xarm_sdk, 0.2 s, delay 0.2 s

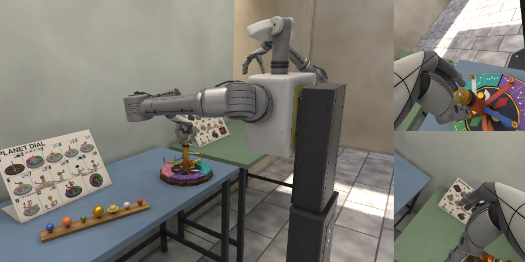R 408 -526 521, 0 0 -100, 100 0 0, 104, tips 9 -10 133, 25 112 135, 7 113 135, -11 113 131. L 552 -49 191, -1 1 -100, 61 79 0, 38, tips 14 -23 134, 25 -77 136, 6 -78 135, -11 -43 71. Base. Camera -329 1010 611, 58 -77 -26, -80 -60 -1
right.set_servo_cartesian([408.2, -525.5, 521.5, -179.9, -0.2, 90.0])
right.set_gripper_position(850)
right.move_thumb(8.8, -9.9, 133.1)
right.move_index(24.9, 112.3, 134.9)
right.move_middle(6.5, 112.7, 135.3)
right.move_ring(-11.4, 113.1, 131.3)
left.set_servo_cartesian([552.0, -49.2, 190.5, -179.9, -0.6, 142.5])
left.set_gripper_position(310)
left.move_thumb(14.1, -23.4, 134.2)
left.move_index(25.4, -77.1, 135.8)
left.move_middle(6.4, -77.6, 135.2)
left.move_ring(-10.8, -43.4, 71.3)
base.move(0.0, 0.0, 0.0)

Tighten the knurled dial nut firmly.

right.set_servo_cartesian([408.3, -525.5, 521.4, -179.9, 0.0, 90.0])
left.set_servo_cartesian([550.8, -48.9, 190.3, -179.2, 0.1, 186.7])
left.set_gripper_position(311)
left.move_thumb(14.1, -23.3, 133.7)
left.move_middle(6.4, -77.0, 135.3)
left.move_ring(-10.9, -43.4, 71.4)
base.move(-0.1, -0.2, 0.0)
